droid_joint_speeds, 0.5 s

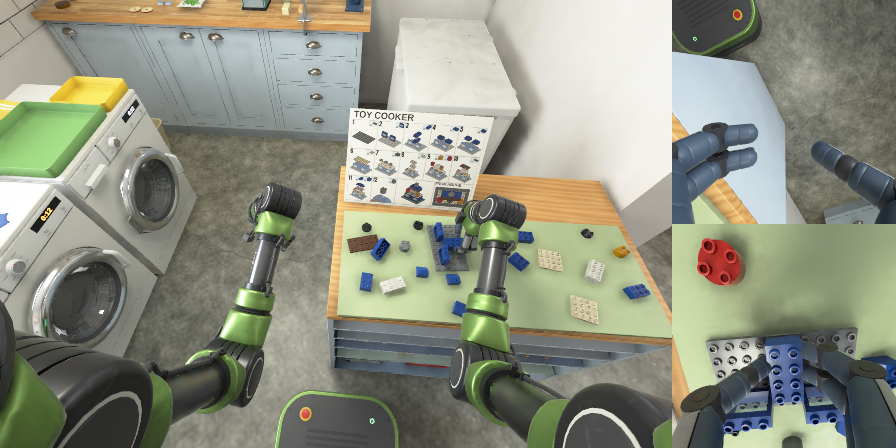R joints 13 14 91 13 -69 160, 603 -316 46, -4 1 -100, -99 -11 4, 21, tips 0 -18 146, 12 20 147, -12 19 147. L joints -7 9 102 -36 -93 -120, 543 226 75, 0 0 -100, 49 87 0, 44, tips 0 31 129, 12 -30 130, -12 -30 131. Torso joints 711. Base. Camera 105 6 826, 56 5 -83, 9 -100 0

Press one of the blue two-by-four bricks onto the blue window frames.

[-0.01, 0.00, 0.01, 0.00, 0.00, 0.01, 0.95, 0.000, 0.000, 0.000, 0.000, 0.000, 0.000, 0.000, 0.000, 0.000, 0.00, 0.00, 0.00, 0.00, 0.00, 0.00, 0.65, 0.000, 0.000, 0.000, 0.000, 0.000, 0.000, 0.000, 0.000, 0.000, 0.000, 0.000, 0.000, 0.000]
